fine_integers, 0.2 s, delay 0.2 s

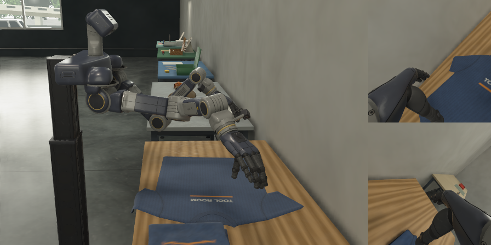R 549 -677 1122, 9 -15 -99, 50 -85 17, 96, tips 15 -12 123, 21 105 124, 4 106 125, -13 106 122, -28 104 102. L 600 1 1103, 9 -2 -100, -96 26 -9, 96, tips 15 12 123, 21 -105 124, 4 -106 125, -13 -107 122, -28 -104 102. Base. Camera 298 -1649 1572, 7 96 -28, 100 -7 1
54943,-67725,112178,28683,7878,665,9600,1496,-1169,12316,2109,10514,12439,395,10633,12533,-1254,10644,12164,-2815,10436,10223,59994,134,110281,-18789,24442,-1079,9600,1506,1168,12317,2109,-10514,12439,401,-10620,12530,-1255,-10666,12155,-2815,-10437,10222,0,0,0

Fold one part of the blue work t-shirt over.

56274,-62720,109627,28359,9588,671,9600,1504,-895,12423,2107,10237,12544,395,10233,12532,-1251,10251,12167,-2812,10203,10342,61560,3675,107890,-19136,24299,-924,9600,1514,892,12425,2107,-10238,12544,401,-10220,12530,-1252,-10272,12159,-2812,-10203,10342,-13,-6,0
